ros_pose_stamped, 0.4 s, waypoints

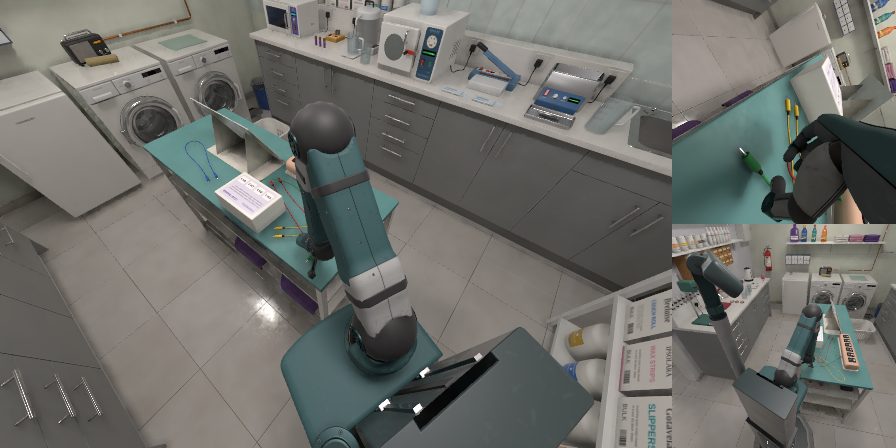R 448 -30 40, 13 -33 -93, 93 37 -1, 13, tips 18 27 106, 17 66 108, 7 44 74. Base. Head -31 53. Camera 4 136 812, 52 -31 -80, -51 -86 0
pose: {position: {x: 0.4476, y: -0.0302, z: 0.0403}, orientation: {x: 0.550, y: 0.815, z: -0.105, w: 0.149}}
gripper: {position: 0.0130}
thumb: {thumb_x: 0.0177, thumb_y: 0.0270, thumb_z: 0.1062}
index: {index_x: 0.0173, index_y: 0.0664, index_z: 0.1079}
middle: {middle_x: 0.0066, middle_y: 0.0436, middle_z: 0.0742}
base: {forward: 0.0000, left: 0.0000, turn_left: 0.000}
head: {pan: -0.537, tilt: 0.926}

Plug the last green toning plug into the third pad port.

pose: {position: {x: 0.4479, y: -0.0232, z: -0.0058}, orientation: {x: 0.545, y: 0.819, z: -0.102, w: 0.151}}
index: {index_x: 0.0170, index_y: 0.0662, index_z: 0.1079}
middle: {middle_x: 0.0066, middle_y: 0.0437, middle_z: 0.0743}
base: {forward: 0.0002, left: 0.0000, turn_left: -0.001}
